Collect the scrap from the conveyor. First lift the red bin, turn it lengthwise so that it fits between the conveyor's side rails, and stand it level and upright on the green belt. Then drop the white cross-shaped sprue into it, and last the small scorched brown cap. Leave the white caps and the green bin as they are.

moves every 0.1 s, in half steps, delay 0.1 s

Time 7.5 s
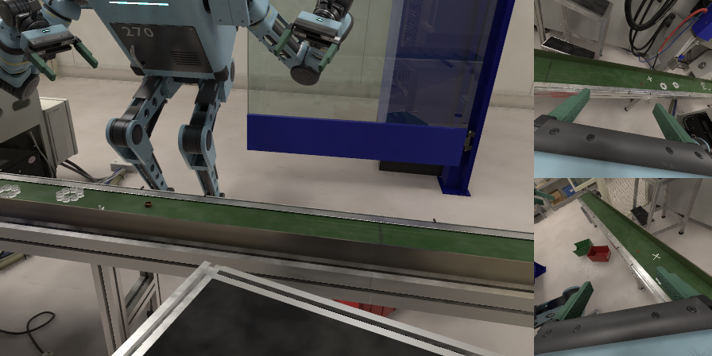C526 R384560519570558460446507416110e311583583 L520550515453557433413481545110e535573607

hold
R500506500e494502500 L500506500
R501520498e464492496 L501518498e504506509
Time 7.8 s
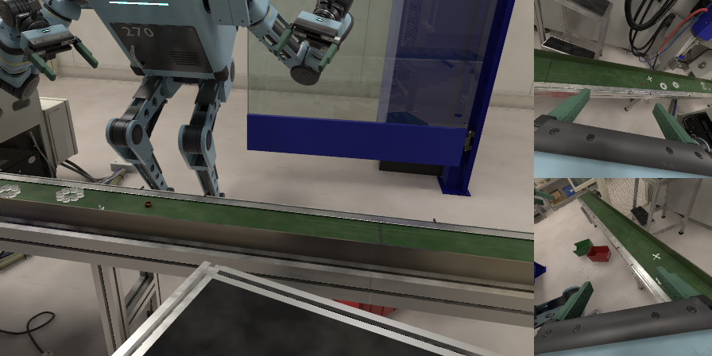C526 R384560519570558459446507416110e311583583 L520550515453557433413481545110e535573607

R499540496502500499500e448498494 L501534498e506514516
R498558493504500499500e466524497 L500546500e502526515
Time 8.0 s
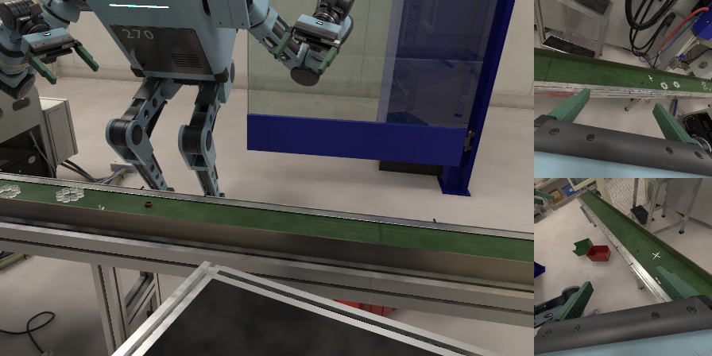C526 R384564518570559460446508416110e307582583 L520553515453557433413481545110e535574608

R498570491504500499500e491546502 L498554499500500500500e494534513
R498562491504500499500e500550500 L500550500e493534511
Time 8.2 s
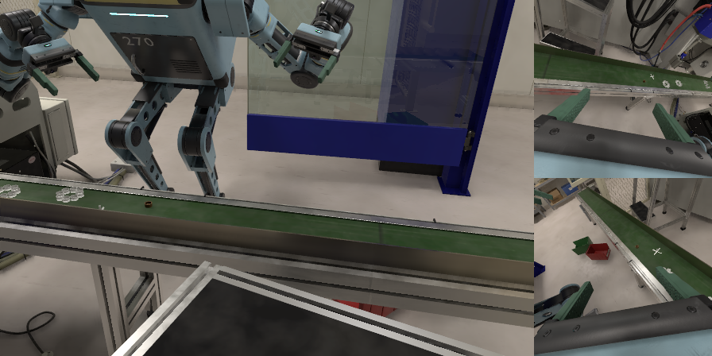C526 R384571517570559461446509417110e303584583 L520559515453557433413481545110e535576610

R498552493e499546496 L500542500e496532507
R500546494502500499500e500542494 L500540500e496532507
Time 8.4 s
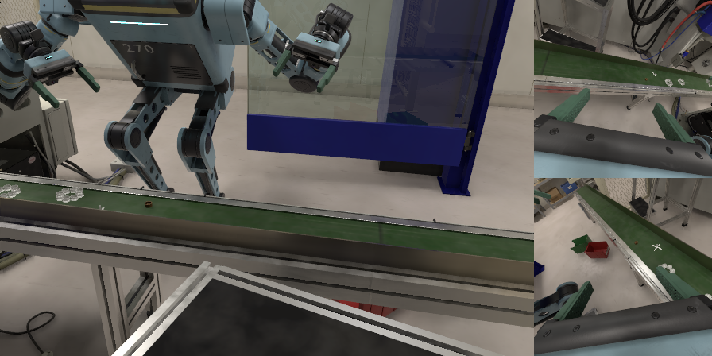C526 R384577517571559462446511417110e303590583 L520564515453557433413481545110e534580611

R500542494e500540494 L500540500e494530509
R499534496502500501500e500536492 L499536502e493526511
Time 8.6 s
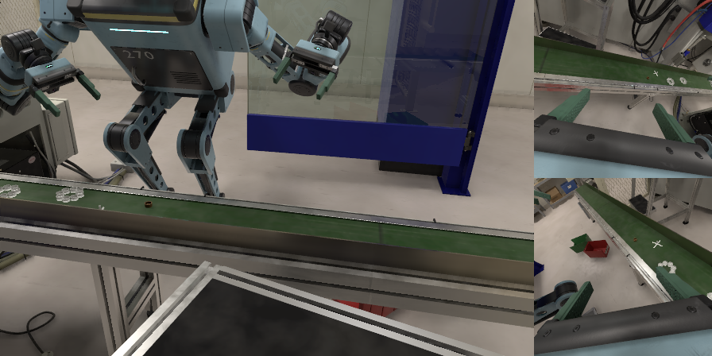C526 R384582516571559462446512417110e303595582 L520568515453557433413481545110e534584612

R499522498e499528487 L499528502e497518510
R499510498e499516489 L499516502e502506509
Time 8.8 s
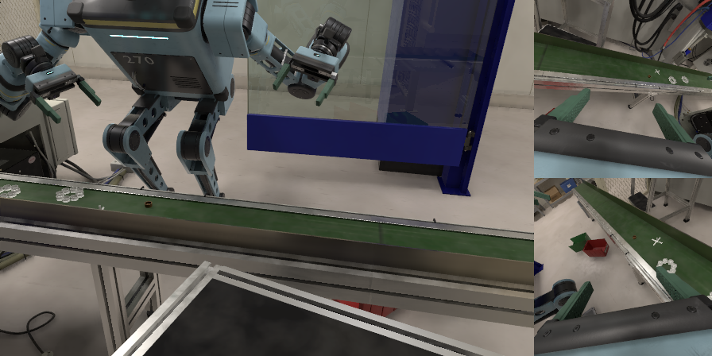C526 R384586515571560463446512417110e303599582 L520572515453557433413481545110e533587613

Le502500507
hold
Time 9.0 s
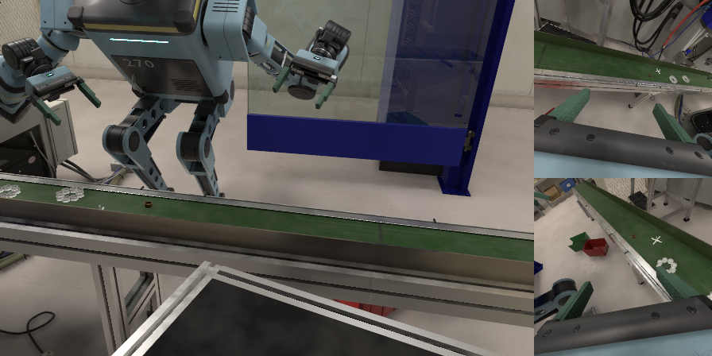C526 R384586515571560462446512417110e303601580 L520573515453557433413481545110e533587614

hold
hold
L507508498501494502460
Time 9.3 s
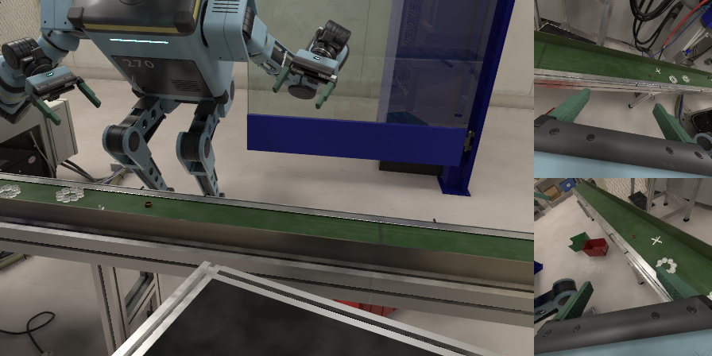C526 R384586515571560462446512417110e303601580 L520573515453557433413481545110e533587614

L512520493503488503500
L522538487505478505500
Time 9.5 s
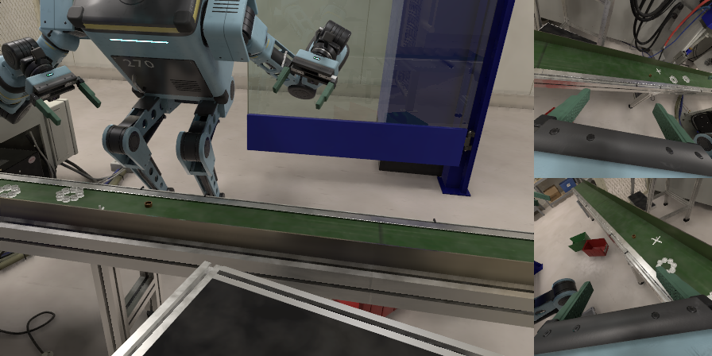C526 R384586515571560462446512417110e303601580 L521574515453557432412480544108e533587615

L531550486509470506500
L535554485509466506500
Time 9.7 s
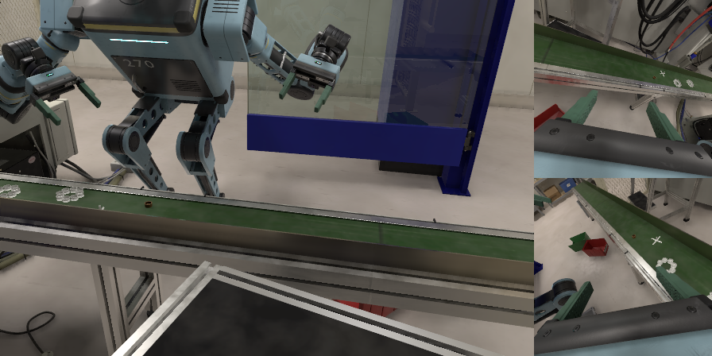C526 R384586515571560462446512417110e303601580 L523578514457557430410478537079e531588616

L533554484508466508500
L531550486510466509500
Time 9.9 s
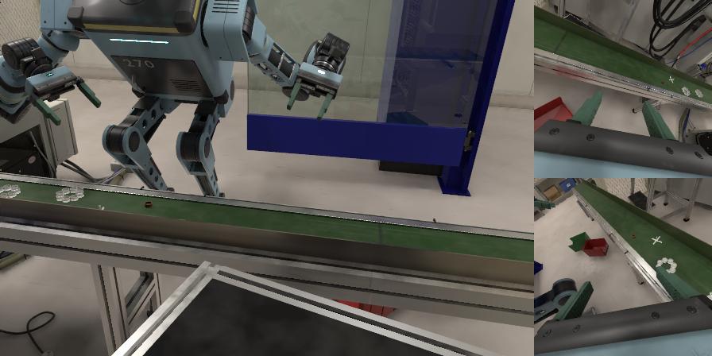C526 R384586515571560462446512417110e303601580 L527584512465559427407474525070e528590617

L528546487511464507500
L528546489511464507500
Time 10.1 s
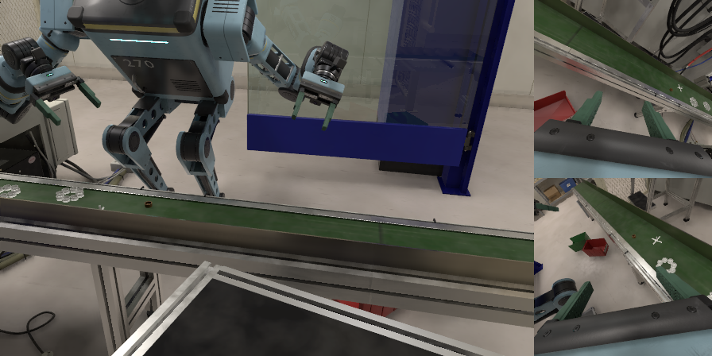C526 R384586515571560462446512417110e303601580 L530589510472560425405470512070e526591618

L527546491511466507500
L530548489513466506500
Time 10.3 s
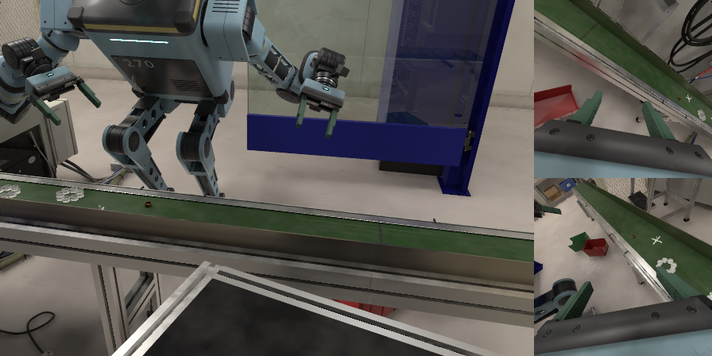C526 R384586515571560462446512417110e303601580 L533594509480562424405467498070e524592619

L530552489513464506500
L529552491511464505500
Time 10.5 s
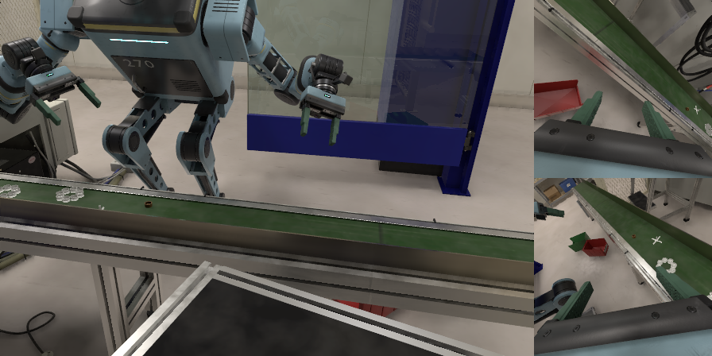C526 R384586515571560462446512417110e303601580 L536599508488565425407465485070e523594618

L529552493511466505500
L529552493513466506500
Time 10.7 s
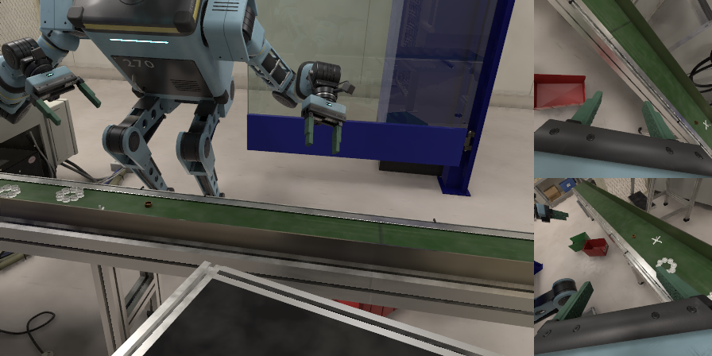C526 R384586515571560462446512417110e303601580 L539605507496568427411464471070e521596617

L529554493513464506500e478532473
L526554495511464505500
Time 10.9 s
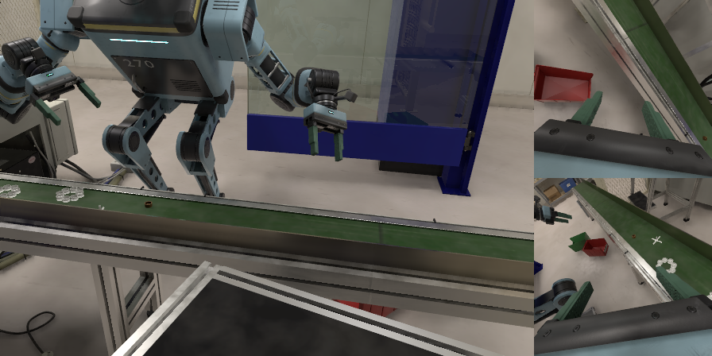C526 R384586515571560462446512417110e303601580 L543611506504571430417464458070e520599615

L524554496511466505500
L523552498514466504500
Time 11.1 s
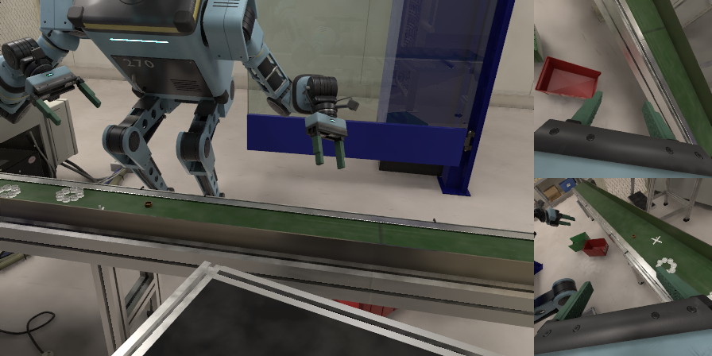C526 R384586515571560462446512417110e303601580 L545617506511574434424464446070e517602612

L523554498514466504500
L523554498512466503500
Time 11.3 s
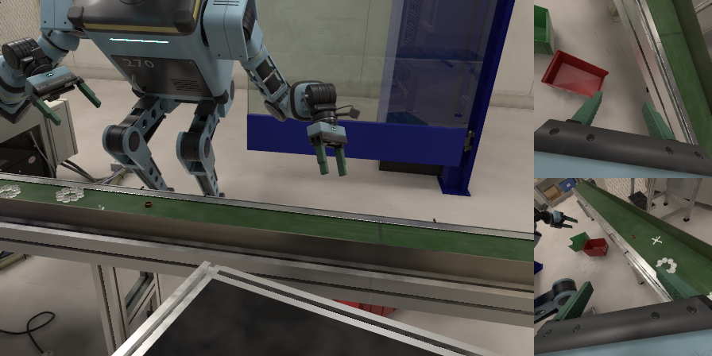C526 R384586515571560462446512417110e303601580 L548622505518578440432466435070e515605608

L523554500512464503500
L522552502512464501500
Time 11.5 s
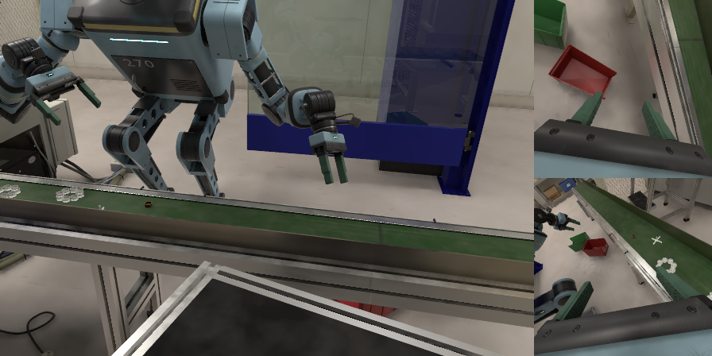C526 R384586515571560462446512417110e303601580 L551628505524580446441468426070e513608605

L520552503514466502500e489518466
L518552503514466504500e533490484
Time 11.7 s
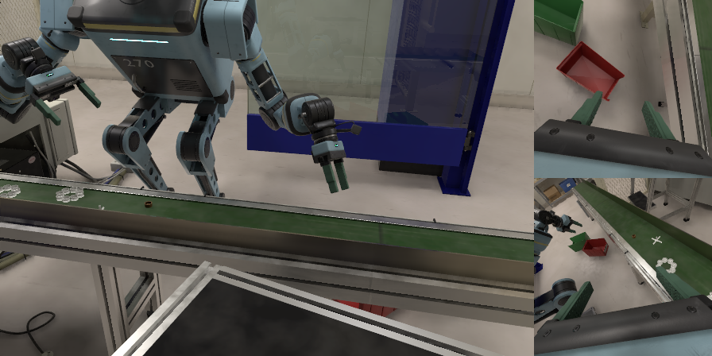C526 R384586515571560462446512417110e303601580 L553634505531583453452471417070e510611601

L518552501512464501500e594450505
L517552505512464501500e624424503
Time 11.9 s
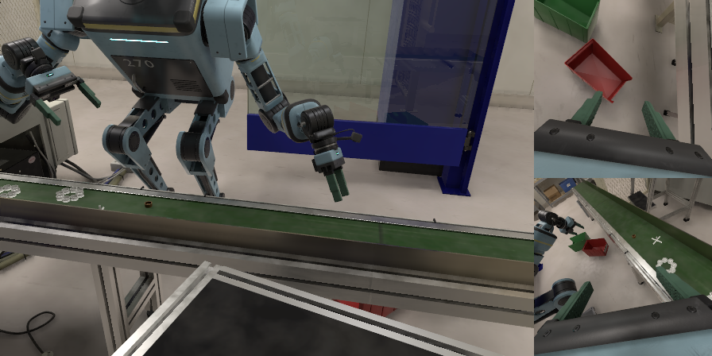C526 R384586515571560463446512417110e303601580 L555640505535585461464474410070e513610599

L516552509512464501500e606430483
L514552508510464501500e573452466
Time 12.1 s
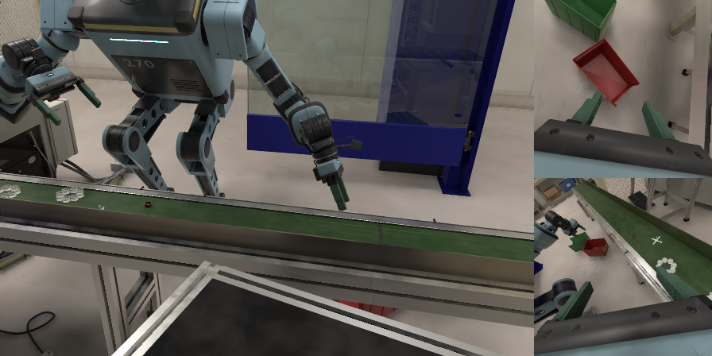C526 R384586515571560462446512417110e303601580 L557645505539587470476478405070e526602599

L512554508510464501500e545474456
L512552509510464501500e523492452
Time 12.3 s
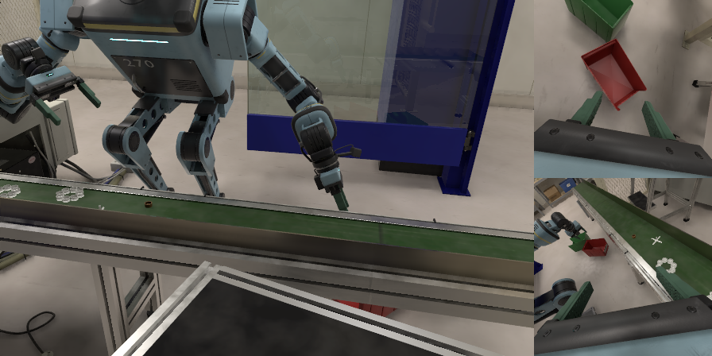C526 R384586515571560462446512417110e303601580 L559651506543588479489482402070e534597596

L511550507510466501500e511502453
L510550509510466501500e502510453
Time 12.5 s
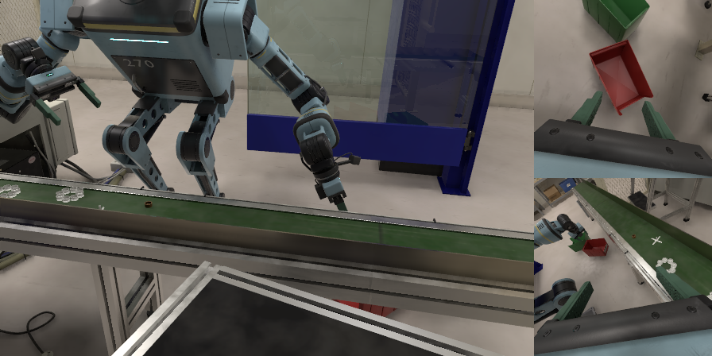C526 R384586515571560462446512417110e303601580 L560657507545588488502486401070e537596591

L508546508510464501500e496514453
L506544510510464501500e490518454
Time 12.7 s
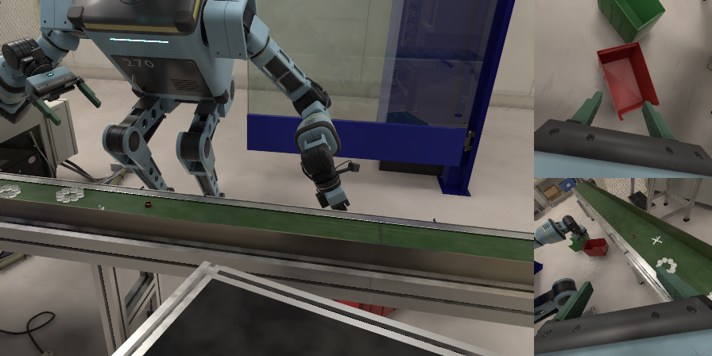C526 R384586515571560462446512417110e303601580 L562662508546589497515489402070e538597586

L506546508511466499500e485518455
L506550508509466498500e484518452
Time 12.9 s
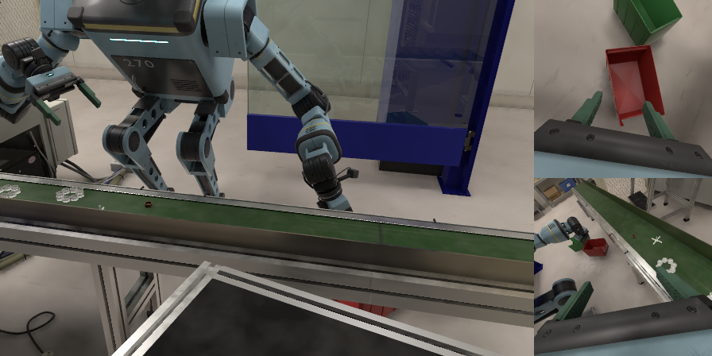C526 R384586515571560462446512417110e303601580 L563667509546589507528493404070e537599581

L506552508508464500500e485514450
L504554509508466500500e487510449
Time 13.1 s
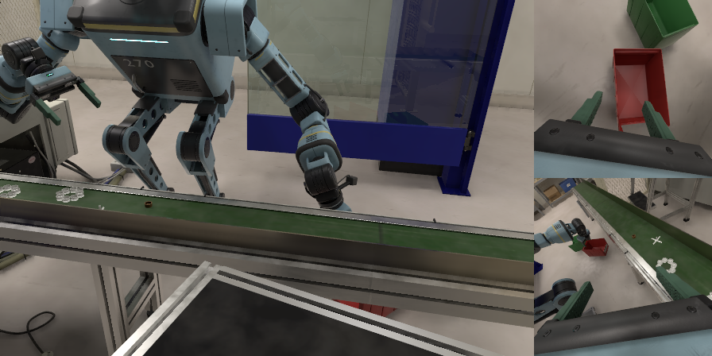C526 R384586515571560462446512417110e303601580 L564672510545588516540496409070e535600575

L504550509507470498500e490506452
L503534505504480499500e495502465
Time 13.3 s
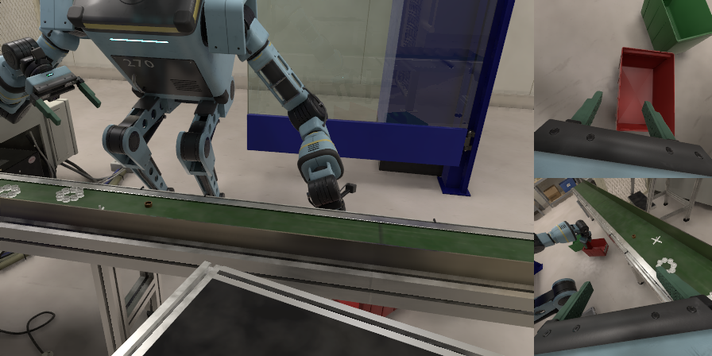C526 R384586515571560462446512417110e303601580 L564678511542587524552499415070e533602570

L501518502502488501500e499498479
L501508502e505494489
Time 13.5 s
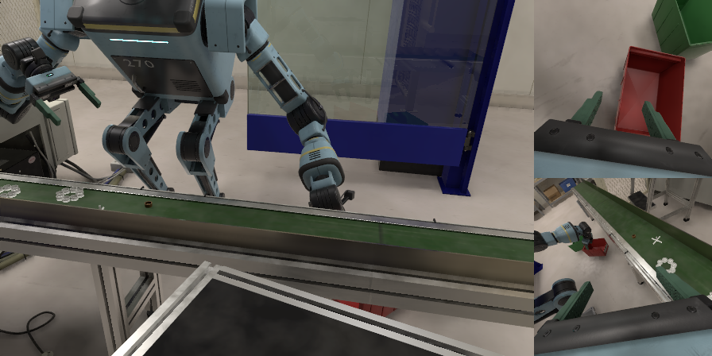C526 R384586515571560462446512417110e303601580 L565682512540587529559500420070e533602565

L502504501500498500500e506494493
hold
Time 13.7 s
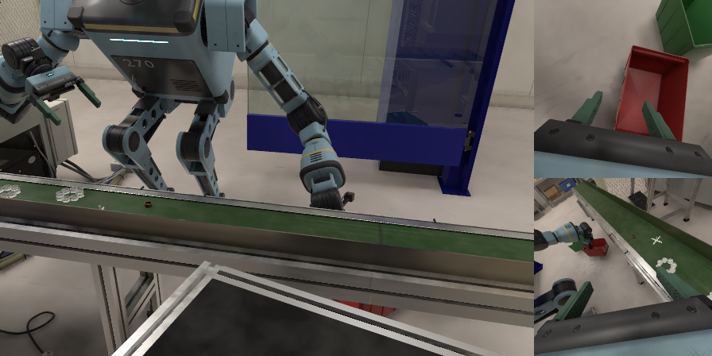C526 R384586515571560462446512417110e303601580 L565683512539587531561500421070e533601564

hold
hold
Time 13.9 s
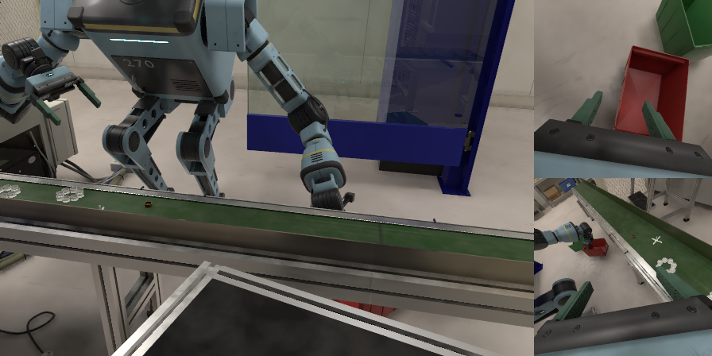C526 R384586515571560462446512417110e303601580 L565684512539587531562500421070e533601564

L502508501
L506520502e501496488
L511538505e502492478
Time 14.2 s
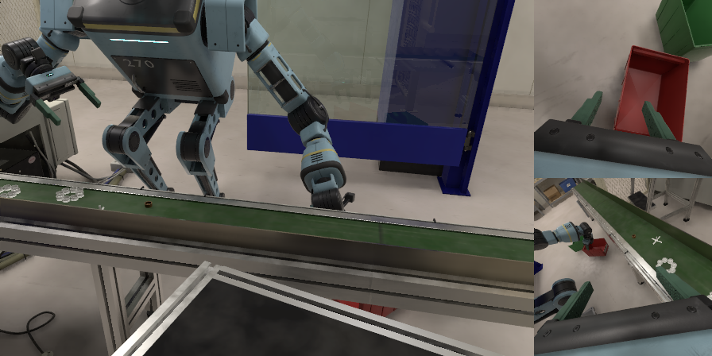C526 R384586515571560462446512417110e303601580 L565684512539587531562500421070e533601564

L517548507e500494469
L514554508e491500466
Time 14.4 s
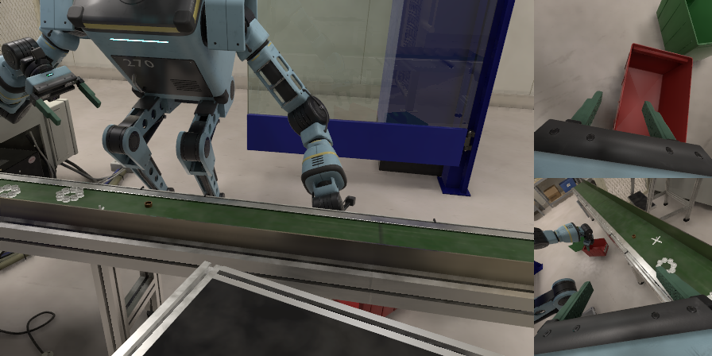C526 R384586515571560462446512417110e303601580 L566688513539587531561500421070e533600561

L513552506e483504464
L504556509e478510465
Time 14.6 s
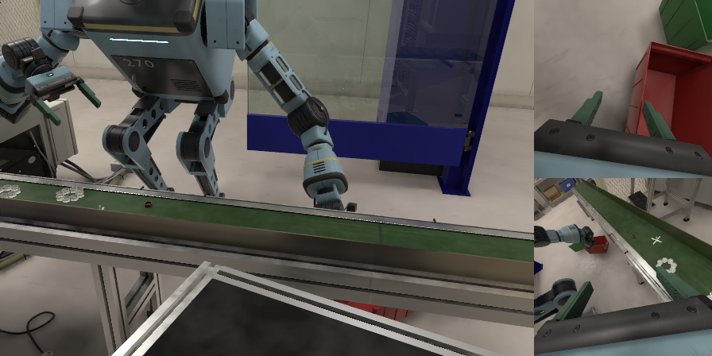C526 R384586515571560462446512417110e303601580 L569693513540586531562499421069e533600557

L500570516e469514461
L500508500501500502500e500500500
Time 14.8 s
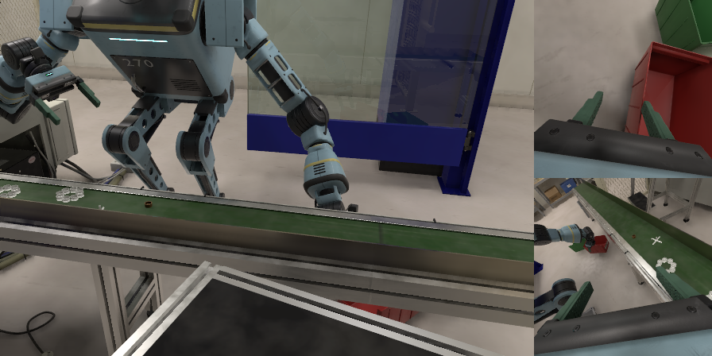C526 R383586516571559462446512417110e303601580 L571693512543586529562495422067e533599555

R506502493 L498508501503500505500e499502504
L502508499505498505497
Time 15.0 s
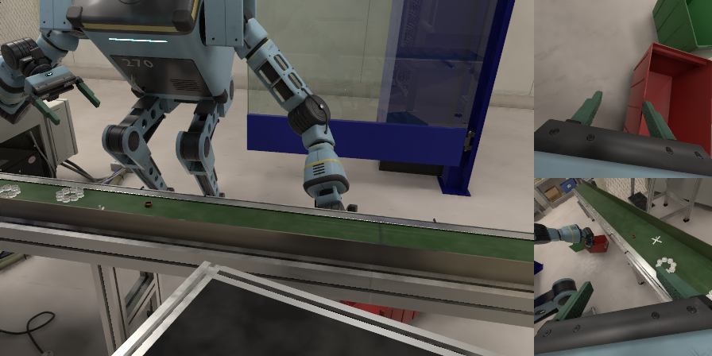C526 R383586515571560462446512417110e303601580 L571693512545585526561492421070e534599557

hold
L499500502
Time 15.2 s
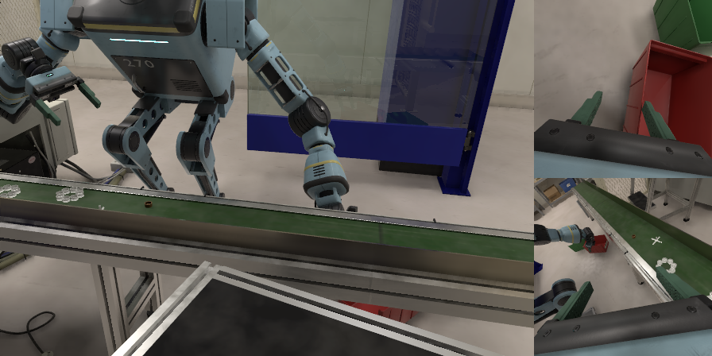C526 R384586515571560462446512417110e303601580 L571694511544586527562493422070e533599555

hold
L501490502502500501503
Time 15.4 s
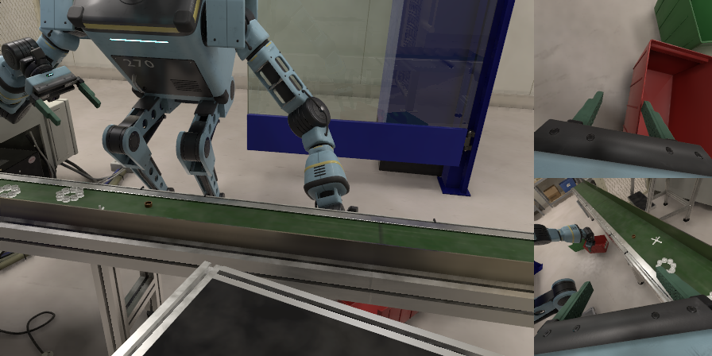C526 R384586515571560462446512417110e303601580 L571694511543586528562495422067e533599555

L502480501
L515482492500510500500e521480499
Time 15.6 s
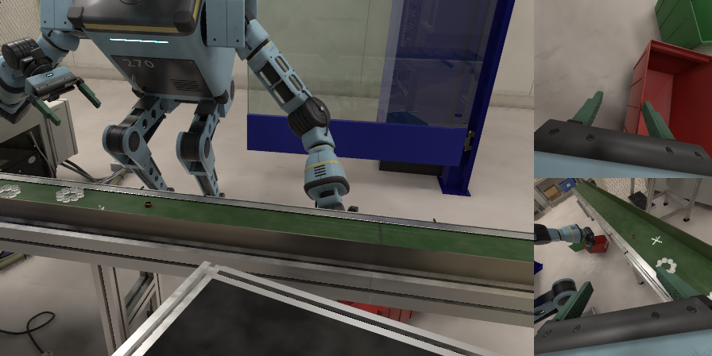C526 R384586515571560463446512417110e303601580 L571694512543586529562495422070e533599555

L526496480499522502500e516482488
L529516483499520502500e500494477
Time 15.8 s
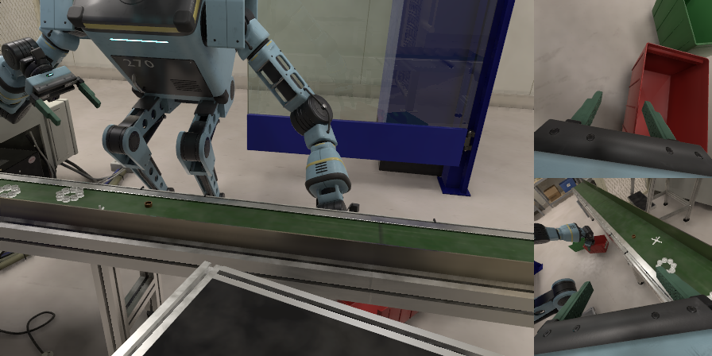C526 R384586515571560462446512417110e303601580 L572692511543586527560495420070e535597555

L519534491499510502500e480508468
L511544499500504500500e467514460
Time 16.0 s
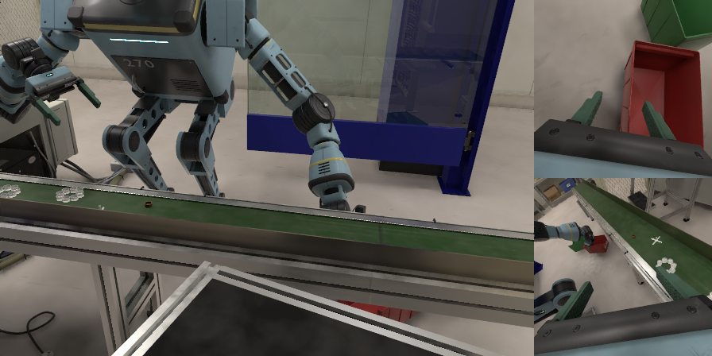C526 R384586515571560462446512417110e303601580 L575693509545586524553496415070e536596553

L506546502e460518456
L506536502e462516463
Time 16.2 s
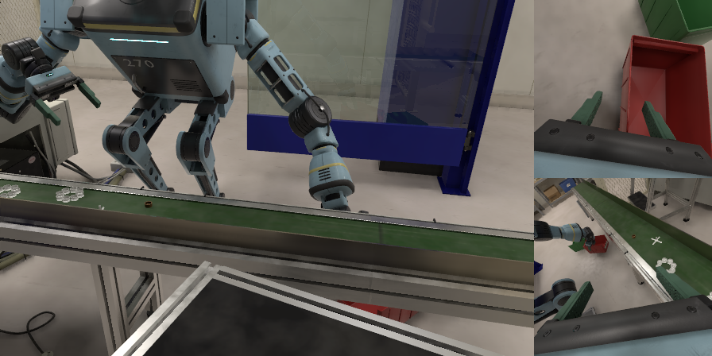C526 R384586515571560462446512417110e303601580 L577698509545586523552496415070e532598549

L502524501e470512473
L499512502e481506485
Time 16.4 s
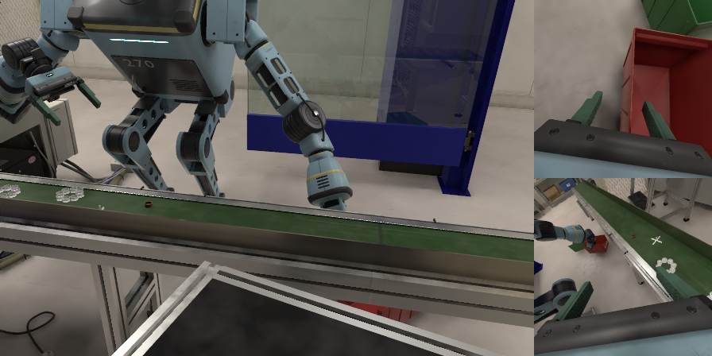C526 R384587515571560463446512417110e303601580 L577702509545586523552496415070e528600544

L500506500e490502491
hold
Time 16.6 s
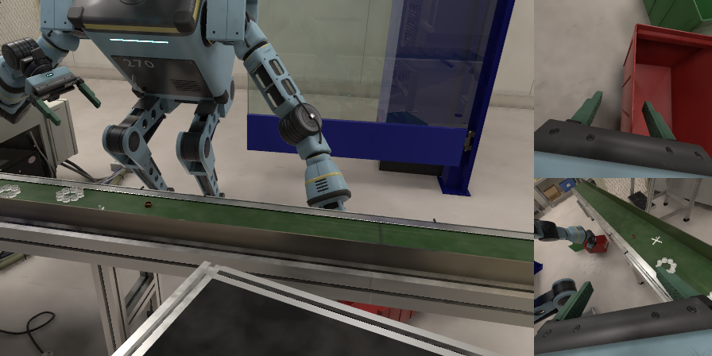C526 R384586515571560463446512417110e303601580 L577703509545586523552496415070e526600542

hold
hold
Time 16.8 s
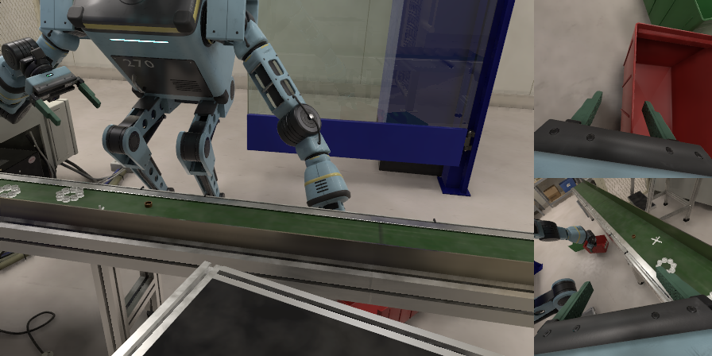C526 R384586515571560462446512417110e303601580 L578704509545586523552496415070e525600542

L500500500500500500460
L500500500500500500460
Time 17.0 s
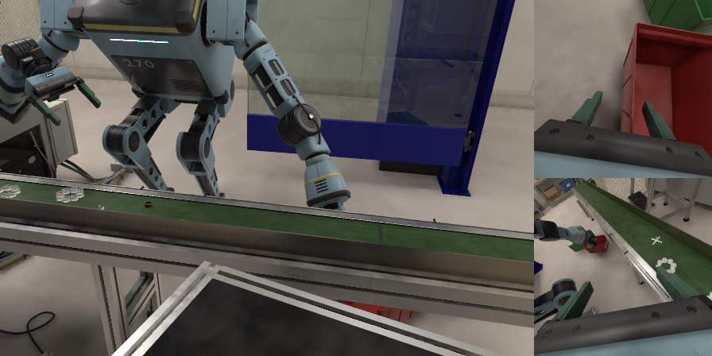C526 R384586515571560462446512417110e303601580 L578704509545586523552496415070e525600542

L500500500500500500460
L500500500500500500460
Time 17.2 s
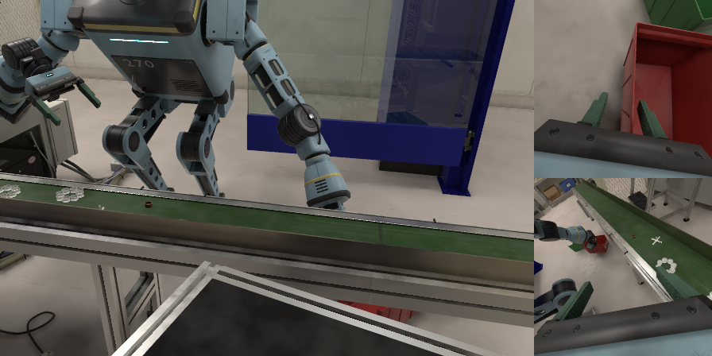C526 R384586515571560462446512417110e303601580 L577704509545586523552496415045e525600542

L500500500500500500462
hold
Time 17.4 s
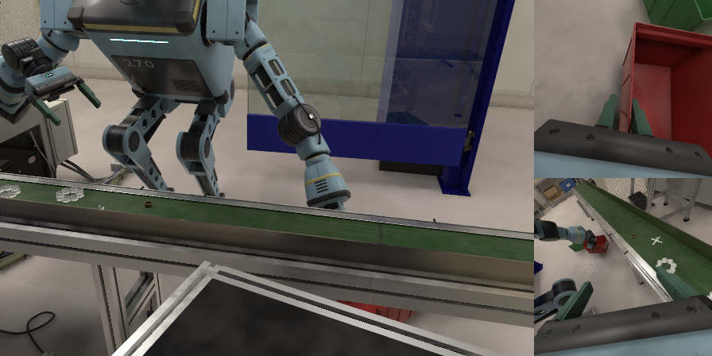C526 R384586515571560462446512417110e303601580 L578704509545586523552496415016e525600542

hold
hold
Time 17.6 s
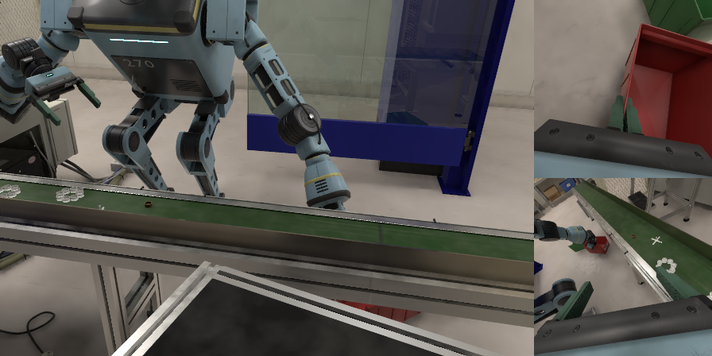C526 R384586515571560462446512417110e303601580 L577704509545586523552496415003e525600542

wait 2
L499488504
L498474506501500502500
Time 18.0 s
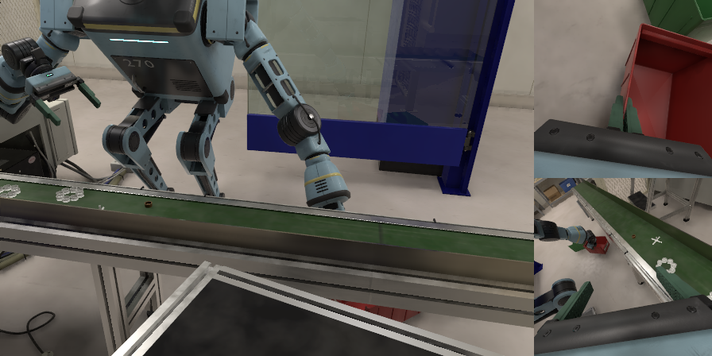C526 R384586515571560462446512417110e303601580 L577704509545586523552496414003e525600542

L500454508499504502500
L497442512500508500500
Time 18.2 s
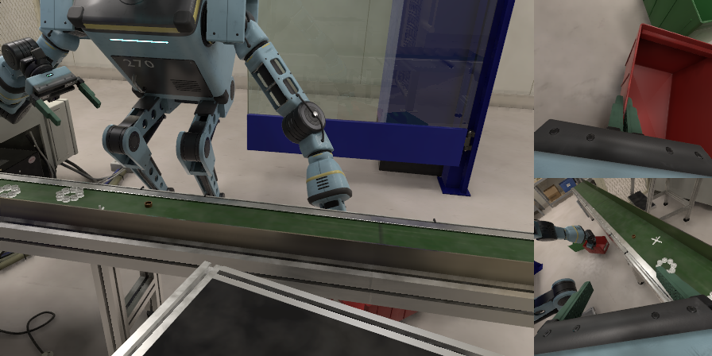C526 R384586515571560463446512417110e303601580 L577701510544586524552497414003e530599546

L495434519500512500500
L494430523500518500500
